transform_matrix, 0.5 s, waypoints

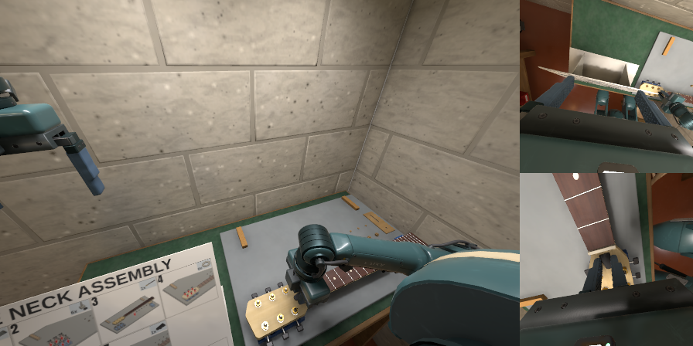R 274 -211 66, 1 2 -100, -100 8 -1, 17. L 414 184 413, 0 0 -100, 0 -100 0, 110. Base. Head -22 32. Camera 112 -33 576, 79 -32 -53, -37 -93 0
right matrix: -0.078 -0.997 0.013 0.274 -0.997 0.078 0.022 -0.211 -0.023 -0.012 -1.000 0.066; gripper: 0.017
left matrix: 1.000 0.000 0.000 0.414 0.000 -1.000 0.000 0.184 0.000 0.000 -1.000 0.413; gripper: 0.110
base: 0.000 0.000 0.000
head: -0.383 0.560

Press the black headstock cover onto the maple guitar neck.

right matrix: -0.086 -0.996 0.012 0.274 -0.996 0.087 0.022 -0.210 -0.023 -0.010 -1.000 0.066; gripper: 0.032
